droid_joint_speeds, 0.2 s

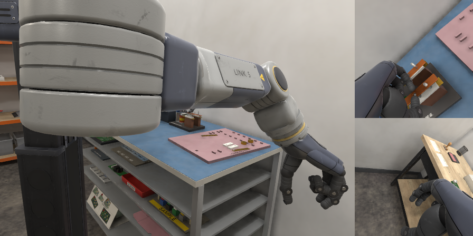R joints 65 97 -94 113 64 -60 58, 492 -240 175, 1 0 -100, 100 0 1, 49, tips 15 14 125, 24 79 126, 6 78 125, -10 40 66, -21 40 60. L joints 87 54 -22 58 36 -80 -32, 285 750 96, -5 0 -100, -82 -57 5, 3, tips 17 -33 107, 18 -59 108, 6 -45 63, -10 -43 56, -22 -41 51. Torso joints 620. Base. Camera 251 -658 428, -2 97 -25, 100 3 4

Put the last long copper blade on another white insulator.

[0.00, 0.00, 0.00, 0.00, 0.00, 0.00, 0.00, 0.49, 0.000, 0.000, 0.000, 0.000, 0.000, 0.000, 0.000, 0.000, 0.000, 0.000, 0.000, 0.000, 0.000, 0.000, 0.000, 0.00, -0.03, 0.00, -0.02, -0.01, 0.04, -0.01, 1.00, 0.000, 0.000, 0.000, 0.000, 0.000, 0.000, 0.000, 0.000, 0.000, 0.000, 0.000, 0.000, 0.000, 0.000, 0.000, 0.000, 0.000, 0.000, 0.00]
